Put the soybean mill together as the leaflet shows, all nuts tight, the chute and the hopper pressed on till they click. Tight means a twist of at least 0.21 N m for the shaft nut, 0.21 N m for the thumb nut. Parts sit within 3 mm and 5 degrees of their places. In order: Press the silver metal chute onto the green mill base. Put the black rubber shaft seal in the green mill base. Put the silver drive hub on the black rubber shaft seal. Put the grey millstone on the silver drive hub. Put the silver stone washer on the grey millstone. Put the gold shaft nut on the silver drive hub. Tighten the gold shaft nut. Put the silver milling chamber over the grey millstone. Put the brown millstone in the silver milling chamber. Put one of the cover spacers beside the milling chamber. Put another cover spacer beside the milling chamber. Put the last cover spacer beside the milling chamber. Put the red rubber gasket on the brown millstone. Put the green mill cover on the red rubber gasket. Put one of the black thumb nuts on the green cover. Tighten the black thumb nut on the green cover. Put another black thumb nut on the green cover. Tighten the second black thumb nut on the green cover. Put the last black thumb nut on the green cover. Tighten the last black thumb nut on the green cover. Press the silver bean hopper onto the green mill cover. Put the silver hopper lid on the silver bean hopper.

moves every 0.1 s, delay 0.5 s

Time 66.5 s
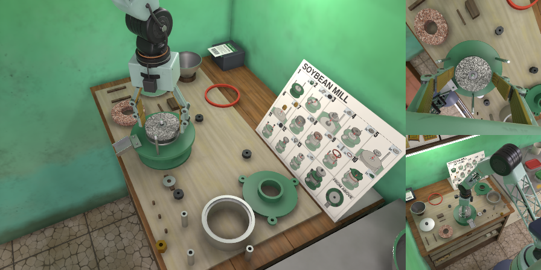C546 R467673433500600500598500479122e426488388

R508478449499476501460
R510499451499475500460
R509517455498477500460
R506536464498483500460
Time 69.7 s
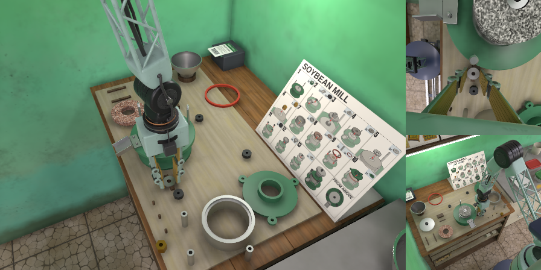C546 R474697398500600500591500540039e448498379

R500468502
R498452505
R499447508
R499445509
R498446509
R499448513
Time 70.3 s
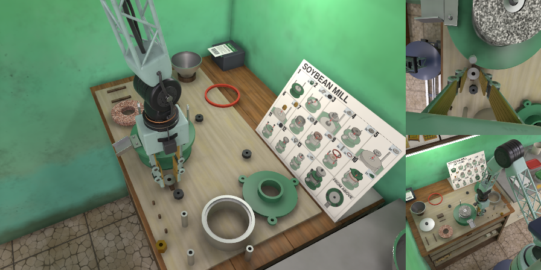C546 R474693398500600500591500540038e447497378

R498451519
R496465531
R494482544
R493500550
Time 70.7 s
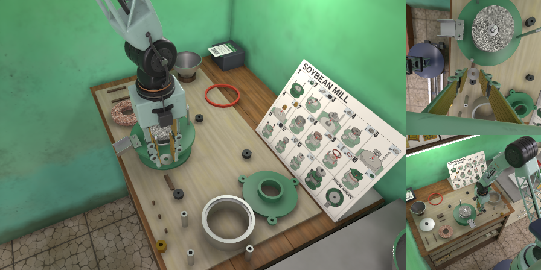C546 R473670401501600500591499540038e433482370

R492510549
R493516542
R494517533
R497516520
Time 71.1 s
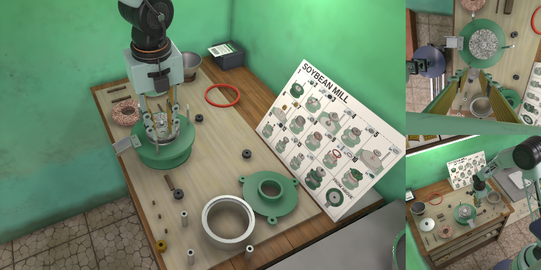C546 R471653411501600500591499540038e420472365

R499513509
R499507503
hold
hold
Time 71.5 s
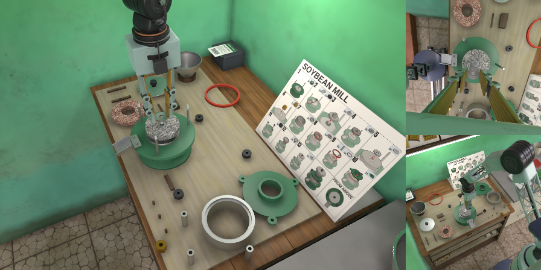C546 R468657429500600498591501540039e419478378

hold
R500501500
R500503500
R499505501
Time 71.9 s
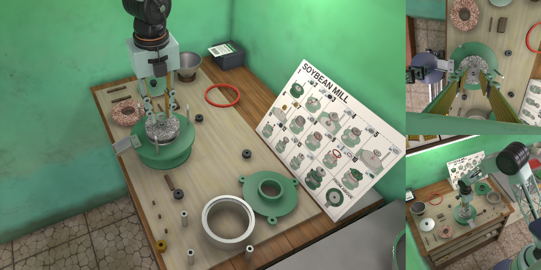C546 R467661433500600500591500540039e421481382

R499505501
R499505500
R500506500
R500506500
R500506500
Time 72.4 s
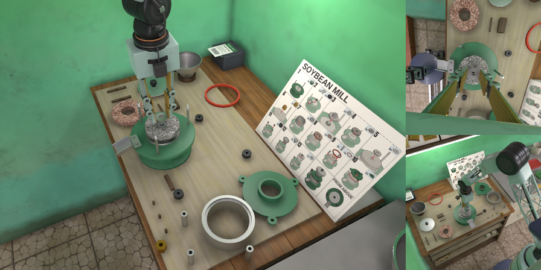C546 R467662433500600500591500540039e421481382

R500505500
R500506500
R500506500
R500506500
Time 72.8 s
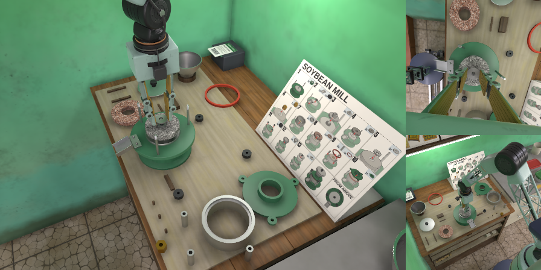C546 R467664433500600500591500540039e422483384

R499506500
R499506499
R500500500
hold
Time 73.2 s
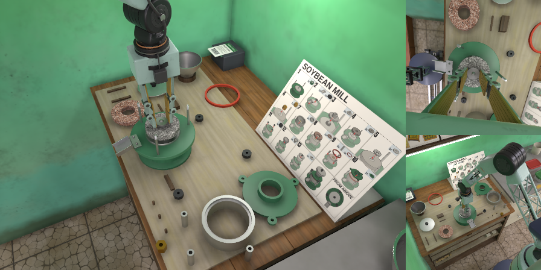C546 R467667434500600500591500540039e423484385

hold
hold
hold
hold
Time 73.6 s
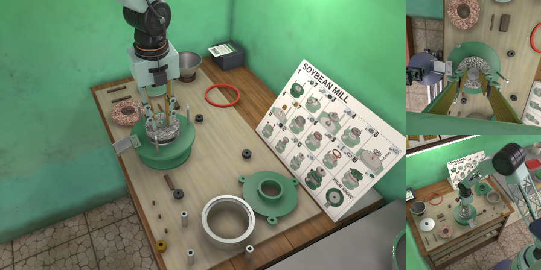C546 R467668433501600500591499540039e423485386

R500500500500500500514
R500501500500500500513
hold
hold
hold
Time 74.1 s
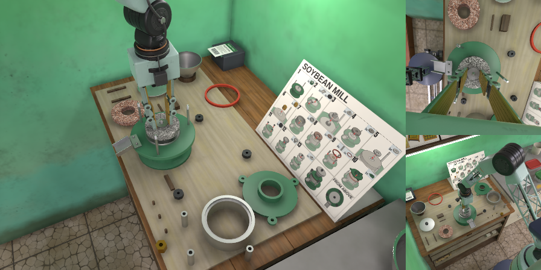C546 R467668434500600500591500541039e423485386

hold
R500487496
R500473489
R501463473500499500500
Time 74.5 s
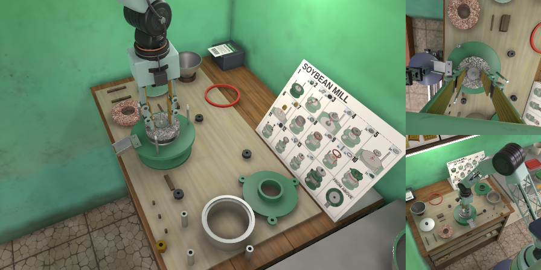C546 R467668434500600500591500541052e423485386

R504466458500498500496
R506477446500497500500
R504490439499497501500
R503508439499497501500
R503520440498497500500
